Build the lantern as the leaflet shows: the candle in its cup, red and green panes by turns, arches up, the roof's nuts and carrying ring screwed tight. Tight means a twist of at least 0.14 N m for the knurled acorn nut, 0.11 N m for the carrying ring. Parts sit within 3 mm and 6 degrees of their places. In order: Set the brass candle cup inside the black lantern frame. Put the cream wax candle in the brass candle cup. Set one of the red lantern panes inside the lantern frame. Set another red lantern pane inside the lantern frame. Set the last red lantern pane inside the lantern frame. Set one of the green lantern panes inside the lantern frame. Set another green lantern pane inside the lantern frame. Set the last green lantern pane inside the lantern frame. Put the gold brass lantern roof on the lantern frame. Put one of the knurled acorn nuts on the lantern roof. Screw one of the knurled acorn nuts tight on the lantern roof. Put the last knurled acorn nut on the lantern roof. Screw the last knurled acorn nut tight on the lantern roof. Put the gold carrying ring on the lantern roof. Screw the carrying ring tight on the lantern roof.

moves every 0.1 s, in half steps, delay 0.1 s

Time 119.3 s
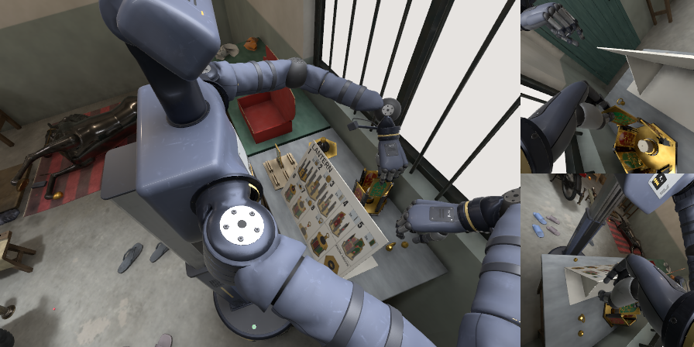C552 R567655311496600506407494536007t515531625i516562625m506543574r490540566l479539560e544606243 L573681369505599488503512599000t515459624i517447626m507455563r490457556l478458551e510618440

L500562500e500528480
L500572500e499536475
L500576500e498540471
L500566500e497534473
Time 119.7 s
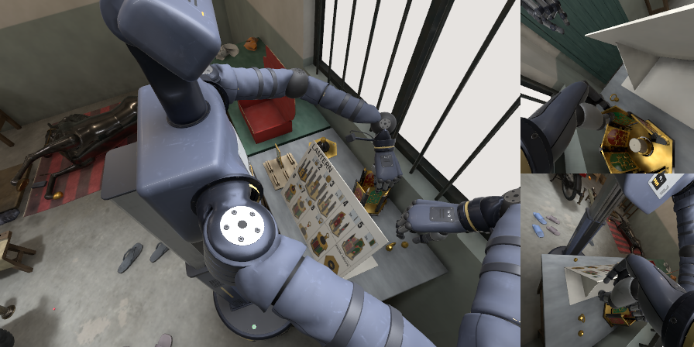C552 R567655311496600506407494536007t515531625i516562625m506543574r490540566l479539560e544606243 L573695369505599488504512599000t516460624i518447626m507455563r490457556l478458551e510624435

L500548500e498524477
L500534500
L498524500t502491498i500509497
L498512500t501497499i500503499
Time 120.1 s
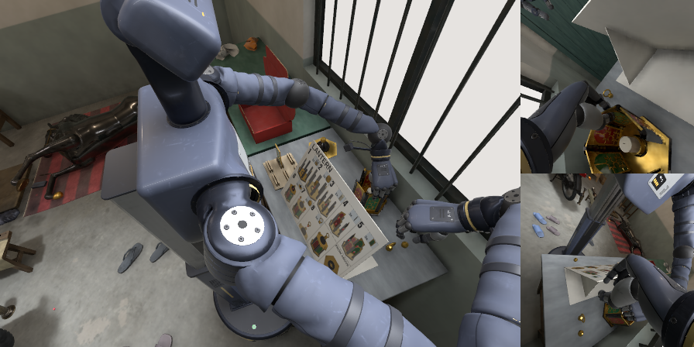C552 R567655311496600506407494536007t515531625i516562625m506543574r490540566l479539560e544606243 L574705369505599488504512599000t516460624i518447626m507455563r490457556l478458551e509630430

L500502500t500501500i500499500
Lt501502500i501498500
Lt500503500i500497500
Lt500504500i500496500
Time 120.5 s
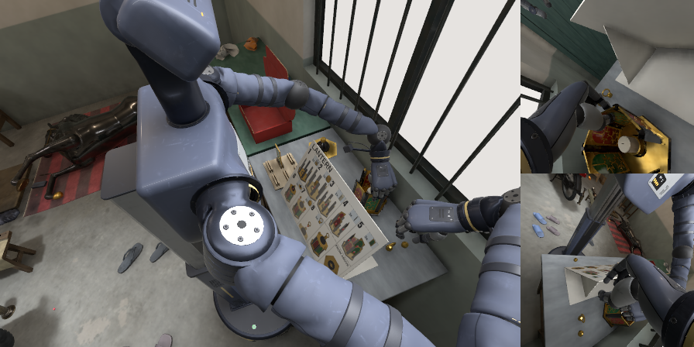C552 R567655311496600506407494536007t515531625i516562625m506543574r490540566l479539560e544606243 L573705369505599488504512599000t515462625i517446626m507455563r490457556l478458551e509631429

Lt500507500i499492500m500501505r500502503l501502502
Lt500505500i499494500m500503505r500502506l501503504
Lm500501507r500501504l500501504
R498500502 L500496502i499499500r500500502l500501503
